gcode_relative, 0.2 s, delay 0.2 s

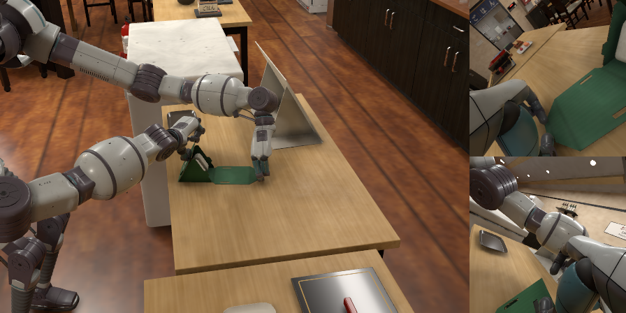R 707 71 865, 17 50 -85, 27 80 53, 28, tips 24 24 133, 25 92 135, 9 54 93. L 932 66 760, 11 -1 -99, -7 100 -2, 8, tips 24 -37 133, 26 -77 135, 9 -54 83. Base. Camera 1062 -1297 1674, -14 84 -52, 99 15 -3

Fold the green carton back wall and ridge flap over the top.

T1 G91 G1 X0.0 Y0.0 Z0.0 A0.0 B0.0 C0.0 S28.2
T2 G91 G1 X-0.6 Y1.3 Z3.4 A0.8 B-6.9 C0.5 S0.0
